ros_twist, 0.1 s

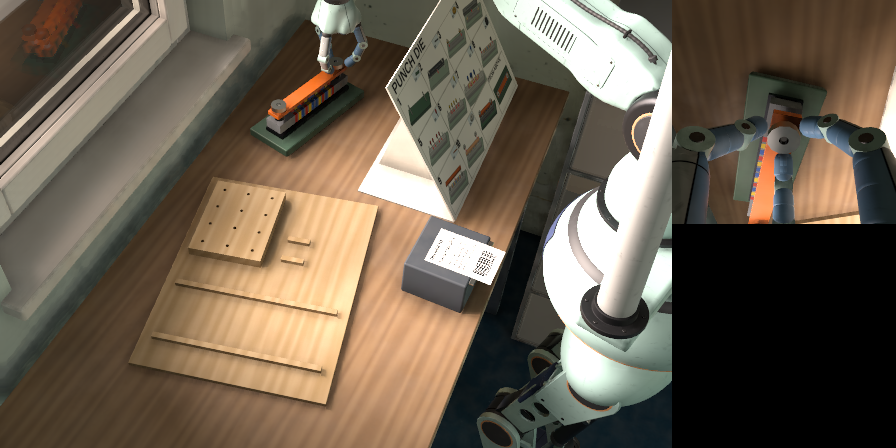R 677 -71 92, -1 0 -100, -96 28 1, 34, tips 0 -25 146, 21 13 146, -22 12 146. Base. Camera -207 958 1149, 43 -50 -75, -75 -66 1

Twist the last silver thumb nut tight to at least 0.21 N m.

twist: {linear: {x: 0.002, y: 0.004, z: 0.000}, angular: {x: 0.00, y: 0.00, z: -0.13}}
gripper: {position: 0.029}
thumb: {thumb_x: 0.000, thumb_y: 0.041, thumb_z: 0.000}
index: {index_x: -0.031, index_y: -0.021, index_z: 0.001}
middle: {middle_x: 0.036, middle_y: -0.018, middle_z: 0.001}
cmd_vel: {linear: {x: 0.000, y: 0.000}, angular: {z: 0.00}}
